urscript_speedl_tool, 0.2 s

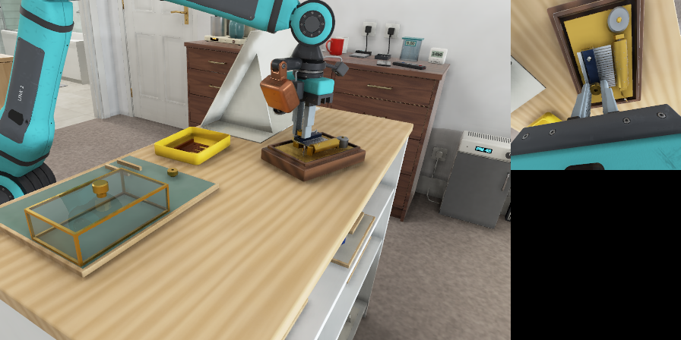R 116 262 777, 0 100 0, 63 0 -77, 18. Camera 334, 2 42 91, 100 -5 0

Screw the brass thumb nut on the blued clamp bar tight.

speedl(in_tool([-0.001, 0.000, 0.000, 0.00, -0.01, 1.20]), a=5)
rq_move(228)
